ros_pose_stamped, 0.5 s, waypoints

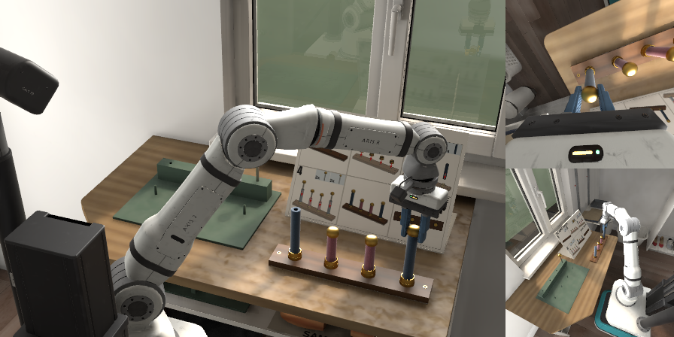R 393 -507 158, 0 0 -100, 29 96 0, 29. Base. Camera -860 -609 1038, 81 31 -51, 35 -94 -1
pose: {position: {x: 0.3928, y: -0.5073, z: 0.1585}, orientation: {x: 0.145, y: 0.989, z: -0.002, w: 0.002}}
gripper: {position: 0.0291}
base: {forward: 0.0000, left: 0.0000, turn_left: 0.000}

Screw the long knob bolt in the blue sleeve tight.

pose: {position: {x: 0.3920, y: -0.5078, z: 0.1563}, orientation: {x: 0.175, y: 0.985, z: 0.000, w: 0.001}}
gripper: {position: 0.0194}
